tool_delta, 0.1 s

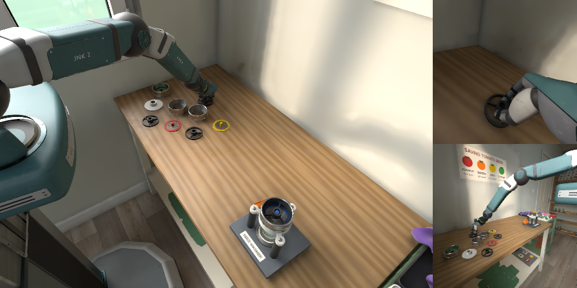R -46 702 956, -20 94 26, 79 -1 61, 8, tips 15 31 124, 15 63 125, 7 45 63. Camera 718, 0 72 69, 100 0 0

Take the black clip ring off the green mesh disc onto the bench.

R500500500500500500492t500508498i501492498m500500500
